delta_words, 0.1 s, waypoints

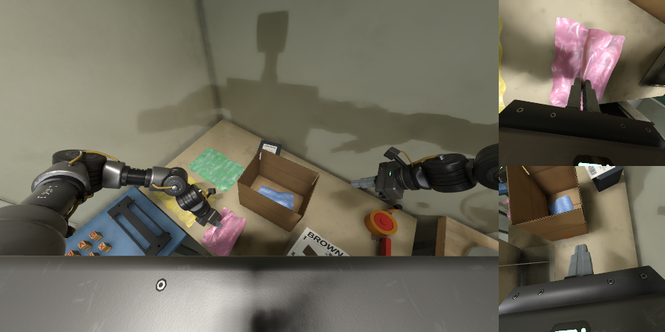R 364 506 267, -50 82 29, 50 0 87, 0. L -134 738 189, 37 90 -24, 77 -44 -47, 6. Base. Head 0 56. Camera 784, 0 83 56, 100 0 0

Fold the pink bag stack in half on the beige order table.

R left 1 near 1 ccw 1 open 1 L left 11 down 12 away 6 tipnear 1 tipright 2 open 24 B500500500 E501500
